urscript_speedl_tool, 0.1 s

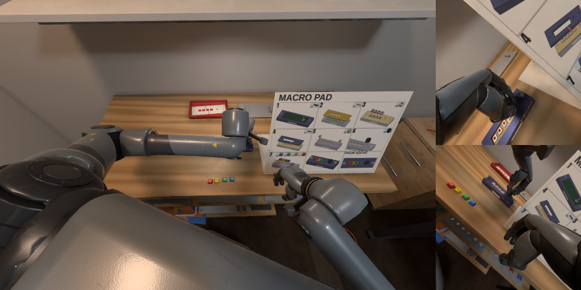R 213 542 188, 1 100 -5, -16 5 99, 31, tips 17 23 123, 26 71 125, 6 71 125, -13 40 67. L 104 536 392, 0 100 0, -40 0 -92, 18, tips 16 -30 123, 25 -63 124, 6 -65 124, -14 -42 56. Head 22 56. Camera 596, 0 83 56, 100 0 0

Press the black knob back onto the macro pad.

speedl(in_tool([0.000, 0.000, 0.000, 0.00, 0.00, 0.00]), a=5) # right
rq_move(172) # right
set_thumb([0.000, 0.000, 0.000]) # right
set_index([0.000, 0.000, 0.000]) # right
set_middle([0.000, 0.000, 0.000]) # right
set_ring([0.000, 0.000, 0.000]) # right
speedl(in_tool([0.000, -0.002, 0.003, 0.00, 0.00, 0.00]), a=5) # left
rq_move(246) # left
set_thumb([0.000, 0.000, 0.000]) # left
set_index([0.000, 0.000, 0.000]) # left
set_middle([0.000, 0.000, 0.000]) # left
set_ring([0.000, 0.000, 0.000]) # left
set_head([0.00, 0.00])
